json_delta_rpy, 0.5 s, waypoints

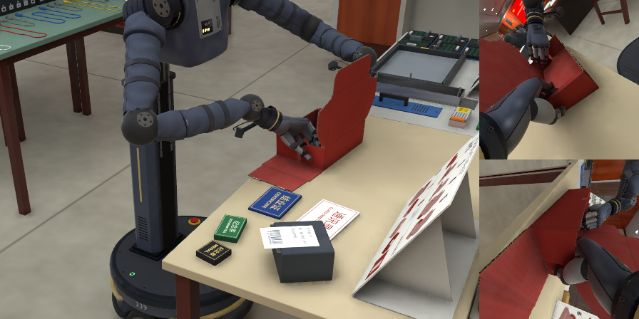R 502 -85 833, 74 -8 -66, 9 100 -3, 0, tips 15 38 124, 21 50 125, 4 50 123, -13 49 121, -27 49 109. L 513 146 832, 13 -9 -99, 11 99 -8, 18, tips 16 -42 123, 21 -75 125, 4 -75 125, -13 -74 122, -27 -74 109. Base. Camera 1098 -1535 1624, -44 77 -46, 87 50 1

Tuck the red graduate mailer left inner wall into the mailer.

{"right": {"position": {"x": 0.9, "y": -2.3, "z": -3.4}, "rotation": {"roll": -0.1, "pitch": 0.2, "yaw": 0.0}, "thumb": {"thumb_x": 4.2, "thumb_y": 35.9, "thumb_z": -19.0}, "index": {"index_x": -2.1, "index_y": -20.0, "index_z": -9.1}, "middle": {"middle_x": 0.5, "middle_y": -9.1, "middle_z": -5.1}, "ring": {"ring_x": 0.5, "ring_y": -3.6, "ring_z": -1.7}, "little": {"little_x": -0.6, "little_y": -0.4, "little_z": -0.1}}, "left": {"position": {"x": 0.3, "y": -0.7, "z": 0.1}, "rotation": {"roll": 0.0, "pitch": 0.1, "yaw": 0.1}, "grip": 0.04, "thumb": {"thumb_x": 3.7, "thumb_y": -28.9, "thumb_z": -15.8}, "index": {"index_x": -0.3, "index_y": 16.6, "index_z": -3.7}, "middle": {"middle_x": 0.1, "middle_y": 9.0, "middle_z": -2.4}, "ring": {"ring_x": 0.0, "ring_y": 6.1, "ring_z": -1.0}, "little": {"little_x": -0.1, "little_y": 2.0, "little_z": 0.0}}}
